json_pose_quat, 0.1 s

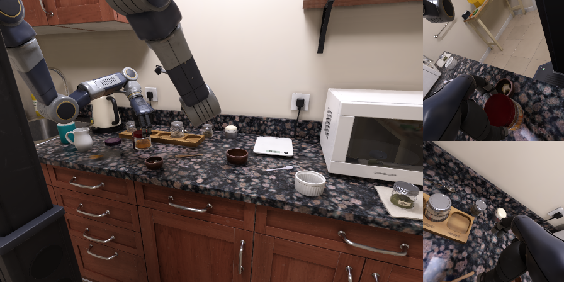R 559 -70 193, -1 -2 -100, 98 -20 -1, 79, tips 15 -1 124, 23 94 126, 6 94 125, -10 40 66, -21 39 60. L 420 88 122, 0 -2 -100, 50 87 -1, 57, tips 15 -9 125, 24 -82 125, 6 -81 125, -10 -42 56, -22 -42 51. Base. Camera -318 -486 409, 88 33 -35, 34 -94 -1
{"right": {"position": [0.559, -0.070, 0.193], "rotation": [0.003, 0.775, 0.632, -0.012], "gripper": 0.079, "thumb": [0.015, -0.001, 0.124], "index": [0.023, 0.094, 0.126], "middle": [0.006, 0.094, 0.125], "ring": [-0.010, 0.040, 0.066], "little": [-0.021, 0.039, 0.060]}, "left": {"position": [0.420, 0.088, 0.122], "rotation": [0.005, 0.256, 0.967, -0.008], "gripper": 0.057, "thumb": [0.015, -0.009, 0.125], "index": [0.024, -0.082, 0.125], "middle": [0.006, -0.081, 0.125], "ring": [-0.010, -0.042, 0.056], "little": [-0.022, -0.042, 0.051]}, "base": [0.000, 0.000, 0.000]}

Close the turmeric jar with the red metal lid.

{"right": {"position": [0.559, -0.078, 0.193], "rotation": [0.000, 0.775, 0.632, -0.010], "gripper": 0.080, "thumb": [0.015, -0.001, 0.125]}, "left": {"position": [0.420, 0.081, 0.124], "rotation": [0.004, 0.257, 0.967, -0.005], "gripper": 0.042, "thumb": [0.017, -0.047, 0.117], "index": [0.022, -0.062, 0.122], "middle": [0.006, -0.064, 0.121], "ring": [-0.010, -0.042, 0.057]}, "base": [-0.001, -0.040, 0.002]}
